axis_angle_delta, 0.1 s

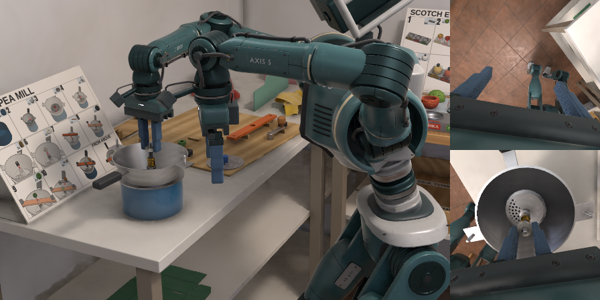R 503 -103 1024, 0 0 -100, 77 -64 0, 25. L 382 303 1136, 0 0 -100, 0 -100 0, 110. Base. Camera 469 1555 1658, -8 -93 -37, -100 9 -3

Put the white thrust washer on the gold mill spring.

right position: 0.0 0.0 -0.4; gripper: 0.0
